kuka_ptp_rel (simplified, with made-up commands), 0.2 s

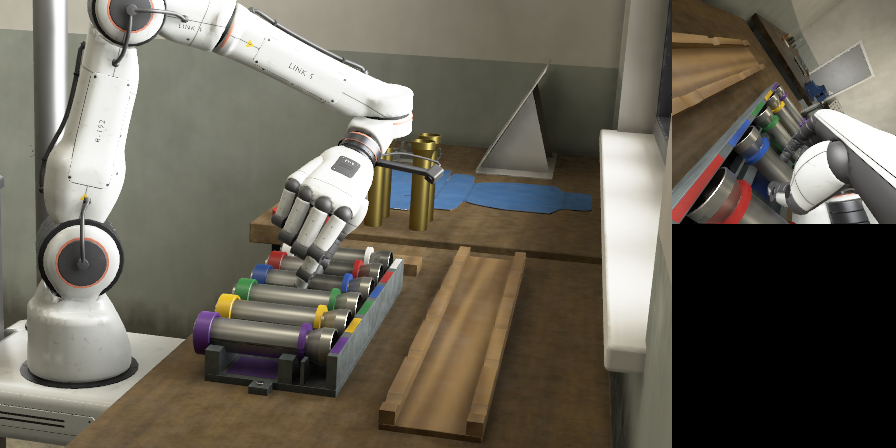R joints -29 4 111 -79 132 69, 389 51 54, -34 -15 -93, 1 -99 16, 21, tips 21 36 177, 22 95 178, 9 62 105, -14 58 94, -30 56 85. Torso joints 342. Camera 750 -1450 495, -20 95 -23, 97 22 5

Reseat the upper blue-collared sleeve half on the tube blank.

GRIP(3.4)
SET_thumb({thumb_x 0.7, thumb_y 9.1, thumb_z -3.0})
SET_index({index_x 1.2, index_y -8.5, index_z -2.2})
SET_middle({middle_x 0.0, middle_y -1.0, middle_z -3.0})
SET_ring({ring_x 0.0, ring_y 0.0, ring_z -2.0})
SET_little({little_x 1.6, little_y 0.0, little_z -3.6})
